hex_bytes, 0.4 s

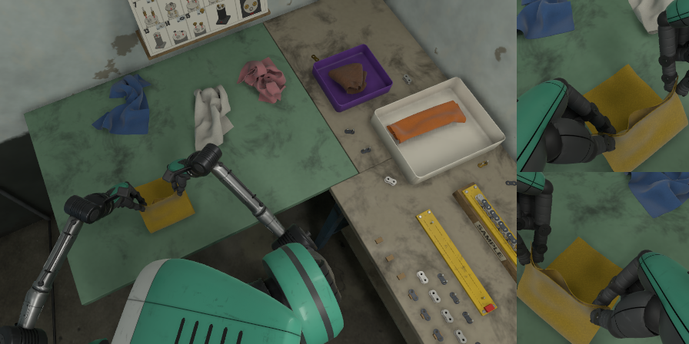R -240 1109 411, -15 90 -42, -65 23 73, 0, tips 14 41 125, 17 54 126, 6 45 63, -10 43 56, -22 42 51. L -343 1108 362, 43 89 -16, 18 -26 -95, 0, tips 14 -42 125, 21 -54 126, 6 -46 62, -11 -43 56, -22 -42 51. Base. Camera 2042, 0 92 39, 100 0 0

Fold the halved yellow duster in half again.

7649E78369DF820988FFC80080080080080080080080080080080080080080080076F60E82F61882B683FFB800800800800800800800800800800800800800800800800800800
